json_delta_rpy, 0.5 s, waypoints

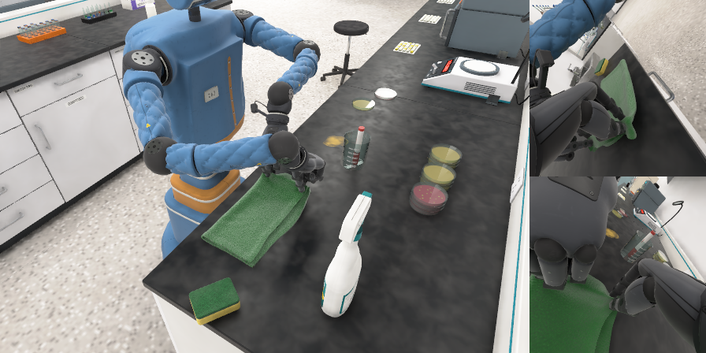R 595 -214 56, 0 3 -100, 22 97 3, 0, tips 15 34 125, 24 51 125, 6 44 71, -13 40 63. L 485 -215 57, 17 -3 -98, -17 98 -6, 0, tips 15 -35 124, 24 -52 125, 6 -44 71, -13 -40 63. Camera 897 -882 693, -42 64 -64, 85 53 -2

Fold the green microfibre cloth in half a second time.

{"right": {"position": {"x": -0.7, "y": 2.9, "z": 11.5}, "rotation": {"roll": 0.0, "pitch": 0.1, "yaw": 0.1}, "thumb": {"thumb_x": 3.3, "thumb_y": 16.8, "thumb_z": -4.9}, "index": {"index_x": -0.7, "index_y": -12.6, "index_z": -5.3}, "middle": {"middle_x": 0.0, "middle_y": 0.1, "middle_z": -5.9}, "ring": {"ring_x": -0.1, "ring_y": 0.5, "ring_z": -5.0}}, "left": {"position": {"x": 0.7, "y": 2.6, "z": 11.2}, "rotation": {"roll": 0.1, "pitch": 0.1, "yaw": 0.0}, "thumb": {"thumb_x": 3.0, "thumb_y": -14.2, "thumb_z": -4.3}, "index": {"index_x": -1.0, "index_y": 13.6, "index_z": -5.8}, "middle": {"middle_x": 0.0, "middle_y": -0.1, "middle_z": -5.9}, "ring": {"ring_x": -0.1, "ring_y": -0.5, "ring_z": -4.9}}}
